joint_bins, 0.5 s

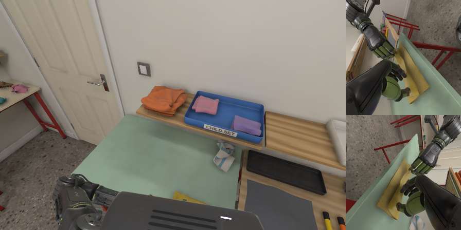R joints 25 51 -77 130 5 -41 -11, 321 -69 48, 61 0 -79, 0 100 0, 28, tips 15 25 124, 21 68 125, 4 69 125, -13 69 122, -28 71 109. L joints 34 58 -86 130 1 -36 -3, 325 101 46, 61 1 -79, 0 100 1, 28, tips 15 -25 124, 21 -69 125, 4 -69 125, -13 -69 122, -27 -71 109. Torso joints 447. Base. Camera 29 4 923, 69 28 -67, 38 -93 0

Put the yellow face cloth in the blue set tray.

164 138 125 144 205 111 121 75 128 128 128 128 128 128 128 128 128 128 128 128 128 128 128 172 140 116 144 215 119 110 75 128 128 128 128 128 128 128 128 128 128 128 128 128 128 128 128 128 128 128
